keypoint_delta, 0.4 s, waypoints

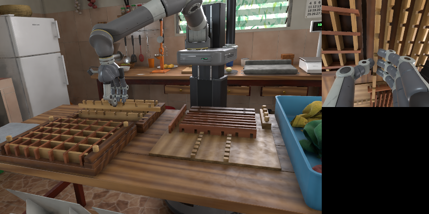R -218 276 997, 5 98 17, 32 -17 93, 4, tips 0 -14 175, 30 13 178, 0 13 177, -30 13 178. Base. Camera 418, -2 30 95, 100 6 0

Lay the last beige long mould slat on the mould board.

R422526529501499510498500501t500519491i500487495m500488495r500488495 B500500500
